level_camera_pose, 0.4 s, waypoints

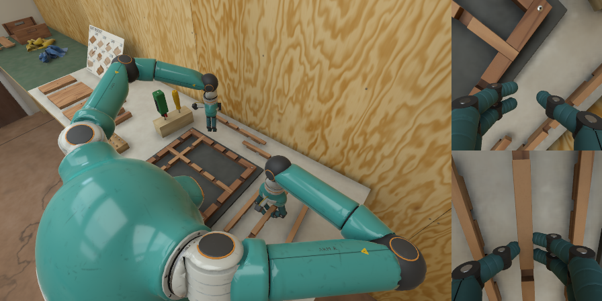R 124 725 388, 0 100 0, -76 0 65, 12, tips 0 -16 144, 12 13 146, -12 13 146. L -81 709 824, 0 100 8, 10 -8 99, 23, tips 0 21 145, 12 -19 146, -12 -20 146. Base. Camera 794, -2 73 68, 100 3 0
R531681347500600500424500565012t500500500i500500500m500500500 L480677456500600508510492599023t500500500i500500500m500500500 B500500500

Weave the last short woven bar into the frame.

R531682347500600500424500565000t500525487i500481491m500481491 L495679469507599513551485585023m500501500
